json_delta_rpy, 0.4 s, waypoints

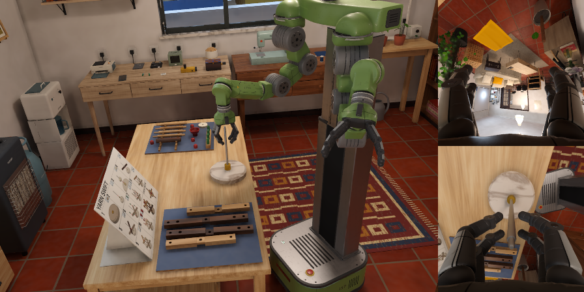R 452 -143 200, 0 -1 -100, -98 22 0, 25, tips 18 -20 146, 18 21 147, -18 20 146, -18 -20 146. L 394 576 470, 54 47 -70, -65 76 0, 126, tips 18 74 147, 18 -74 147, -18 -74 147, -18 74 147. Base. Camera 1060 1239 1032, -33 -80 -50, -91 42 -7

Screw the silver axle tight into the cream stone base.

{"right": {"position": {"x": -15.6, "y": -4.5, "z": -0.9}, "rotation": {"roll": 0.4, "pitch": 0.1, "yaw": 51.6}, "thumb": {"thumb_x": 0.0, "thumb_y": -0.1, "thumb_z": 0.0}, "index": {"index_x": 0.0, "index_y": 0.3, "index_z": 0.1}, "middle": {"middle_x": 0.0, "middle_y": 0.1, "middle_z": 0.0}, "ring": {"ring_x": 0.0, "ring_y": -0.1, "ring_z": -0.2}}, "left": {"position": {"x": -0.1, "y": -0.1, "z": -0.1}, "rotation": {"roll": 0.0, "pitch": -0.1, "yaw": 0.0}}, "base": {"forward": 0.1, "left": 0.0, "turn_left": 0.0}}
